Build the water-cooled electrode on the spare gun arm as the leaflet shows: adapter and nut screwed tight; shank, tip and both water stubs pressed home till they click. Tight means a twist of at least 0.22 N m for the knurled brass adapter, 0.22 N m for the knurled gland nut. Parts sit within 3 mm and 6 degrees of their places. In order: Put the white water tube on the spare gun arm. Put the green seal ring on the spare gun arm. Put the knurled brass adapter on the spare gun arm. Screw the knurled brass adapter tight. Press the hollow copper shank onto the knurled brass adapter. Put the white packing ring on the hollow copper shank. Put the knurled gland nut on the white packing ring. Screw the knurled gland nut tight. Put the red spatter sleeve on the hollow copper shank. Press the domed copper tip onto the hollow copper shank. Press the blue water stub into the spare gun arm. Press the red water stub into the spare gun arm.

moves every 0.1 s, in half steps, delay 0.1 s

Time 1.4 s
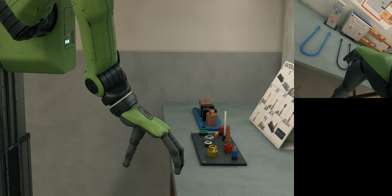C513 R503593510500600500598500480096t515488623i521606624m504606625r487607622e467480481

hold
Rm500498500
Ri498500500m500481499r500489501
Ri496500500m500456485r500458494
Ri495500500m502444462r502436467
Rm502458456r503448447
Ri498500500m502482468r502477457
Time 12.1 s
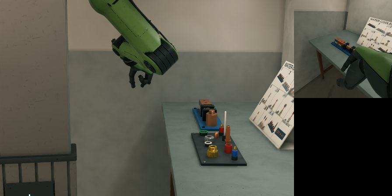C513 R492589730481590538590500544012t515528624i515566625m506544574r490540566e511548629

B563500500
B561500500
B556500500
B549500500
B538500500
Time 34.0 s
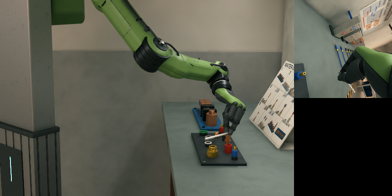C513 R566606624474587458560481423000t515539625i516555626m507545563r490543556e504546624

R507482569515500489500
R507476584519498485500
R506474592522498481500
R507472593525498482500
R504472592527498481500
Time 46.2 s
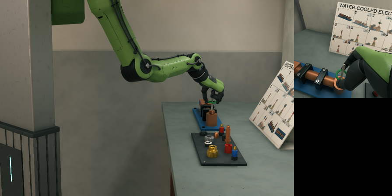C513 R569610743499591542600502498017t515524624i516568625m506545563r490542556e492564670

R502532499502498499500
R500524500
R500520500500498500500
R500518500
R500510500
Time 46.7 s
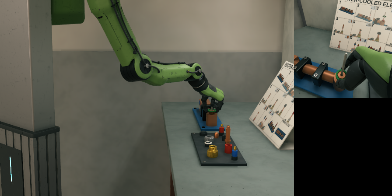C513 R569618743499590543600501500017t515524624i516568625m506545563r490542556e492564671

Rt502515497i501486497r500501500
hold
hold
Rt502511497i501490497
R499502498t501504499i501496499
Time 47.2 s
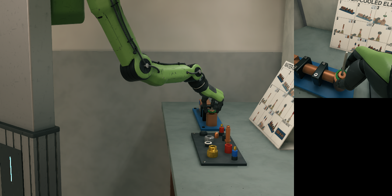C513 R569619743499590543600501500017t515524624i515568626m506545563r490543556e492564671

Rt499499500i500501500
Rt499498500i500502500
Rt499497500i500504500
Rt500496500i500504500
Rt500492500i500509500m500499505r500498504
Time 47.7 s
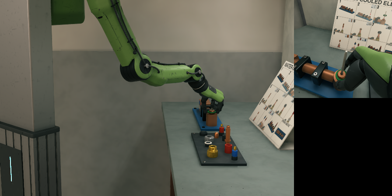C513 R569619743499591542600501500021t515521624i515571625m506545563r490543556e492564671

Rt500494500m500500506r500499505
Rm500500506r500499505
Rm500500506r500499505
R500484491499502498500m500499505r500499505
R501464478501504497500m500499504r500499504
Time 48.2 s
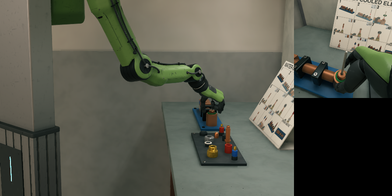C513 R569619743499591542600501500032t515514624i515579625m506544571r490541563e492564671

R503460453501510497500
R507472427500516500500
R513490413500520500500
R521508410500520500500
R523518419500518500500
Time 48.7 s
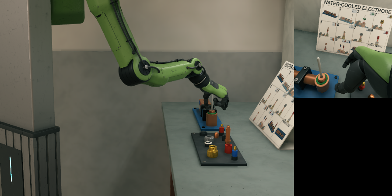C513 R571612728505590543599500489032t515514624i515579625m506543574r490540566e491564657

R521516434500514500500
R513510457500510500500
hold
R501500497
hold
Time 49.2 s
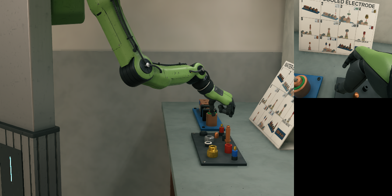C513 R575615713509590542597500478032t515514624i515579625m506543574r490540566e493562647

hold
B495500499
B483500496
B468500492
B455500489
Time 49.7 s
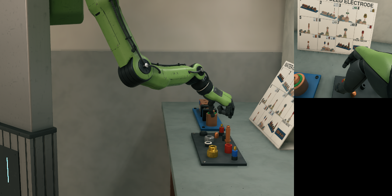C513 R573616710509591541597500477032t515514624i515579625m506543574r490540566e491562645

B446501487
B441501486
B443501487
B449501489
B459500491
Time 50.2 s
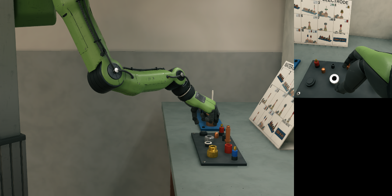C513 R553615679512590541596500472032t515514624i515579625m506543574r490540566e470562621

B472500495
B487500497
R504504505
hold
hold
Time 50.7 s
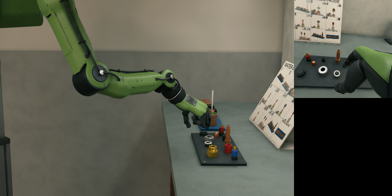C513 R547614669513590541596500471032t515514624i515579625m506543574r490540566e460562610

hold
hold
R503500472500506500500
R512504444500514500500
R519504419500520500500
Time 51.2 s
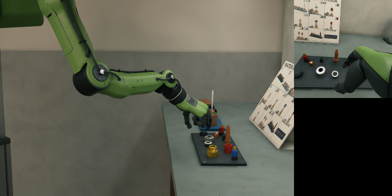C513 R548615666514590540595500468032t515514624i515579625m506543574r490540566e460562609

R517506407500524500500
R516510405500524500500
R516516414500520500500
R515522436500512500500
R511524456500506500500
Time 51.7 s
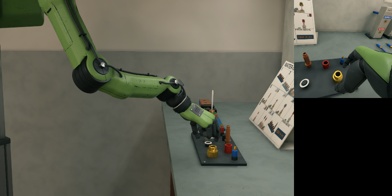C513 R552618643521590538587500450032t515514624i515579625m506543574r490540566e462556595

R505514478
R501504493
hold
hold
R508502514498498501500
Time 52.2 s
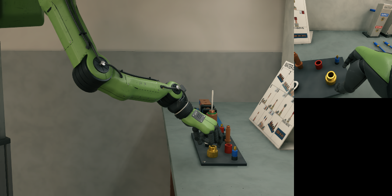C513 R553621639522590537586500449032t515514624i515579625m506543574r490540566e462555594

R515504528498494501500
R516514536498492501500
R516524530498492501500
R508532518500492500500
R504534505500492500500t500504500i500496500
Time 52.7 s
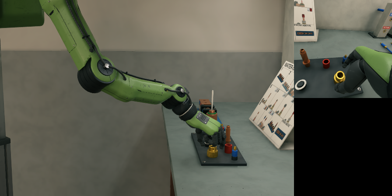C513 R557625646519591537589500454032t515514624i515579625m506543574r490540566e464558602

R500528500500494500500t500505500i500495500
R500518500t500505500i500495500
R500510500t500504500i500495500
Rt500504500i500495500
Rt500504500i500495500
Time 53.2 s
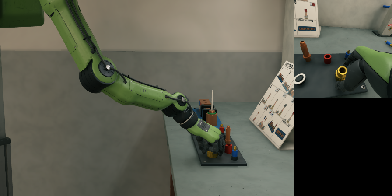C513 R557631646518591538590500457024t515520624i515573625m506543574r490540566e465559606

Rt500504500i500495500
Rt500504500i500499500
Rt500505500
Rt501508498i501490498m500500499r500500499
R500498500t501517495i502480494m500500497r500500497
R498484496502498495500t502524492i504472491
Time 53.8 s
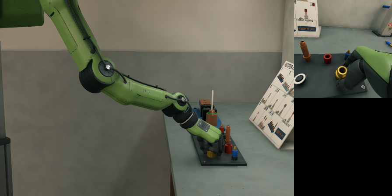C513 R557631646518591538590500457018t515524625i515571626m506543574r490540566e465559606

R497464488505496491500i504474491m500500497r500500497
R491450465505494487500t503525492m500500497r500500497
R485444441502492486500m500500497
R479442424502484486500m500500497r500500497
R478440418502476486500
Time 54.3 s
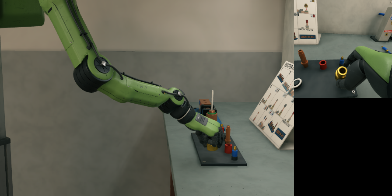C513 R556623641523588541592495460016t515525624i516568625m506543569r490541561e462554592

R480438417501464488500m500500497r500501497
R484440420499454494500
R487444427496448500500m500500497r500501498
R491448436494446505500
R493450440491446509500m500501498r500501499
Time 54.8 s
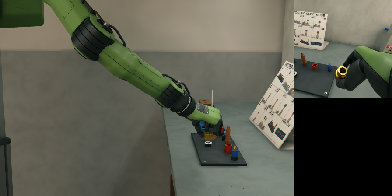C513 R550607619517586547599486490016t515525624i516568625m506543565r490541558e467525565

R495450441490448511500
R494448437491448513500
R492446433492450512500
R494450437495458509500
R496458447496470506500
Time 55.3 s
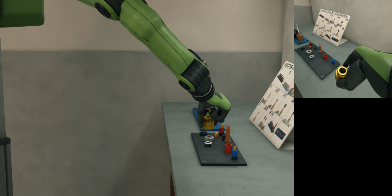C513 R547592600483590540590497543017t515525624i516568625m506544563r490542556e481501565

R497474469499484503500
R498488490500494500500
hold
R500498500
B501500501
